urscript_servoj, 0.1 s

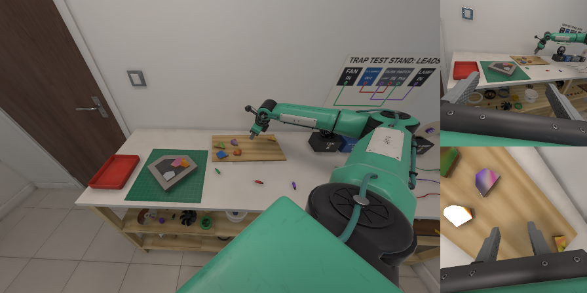R joints 77 88 -87 101 -107 63 -3, 541 -615 958, 35 -15 -92, 32 -91 27, 45. L joints -12 34 51 125 127 -87 136, 364 392 1134, 43 -90 -7, -90 -43 2, 110. Torso joints 655. Base. Head -37 41. Camera 120 -52 1454, 60 -46 -66, -61 -79 0
servoj([1.3509, 1.5320, -1.5100, 1.7638, -1.8702, 1.1044, -0.0578]) # right
rq_move(151) # right
servoj([-0.2035, 0.5968, 0.8866, 2.1797, 2.2127, -1.5158, 2.3814]) # left
rq_move(0) # left
set_torso([0.655])
set_base([0.000, 0.000, 0.0000])
set_head([-0.6527, 0.7144])

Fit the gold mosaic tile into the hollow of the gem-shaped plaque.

servoj([1.3174, 1.5761, -1.5028, 1.5816, -1.5868, 1.0004, -0.4171]) # right
servoj([-0.2031, 0.5972, 0.8858, 2.1795, 2.2122, -1.5154, 2.3815]) # left
set_base([0.000, 0.000, -0.0001])
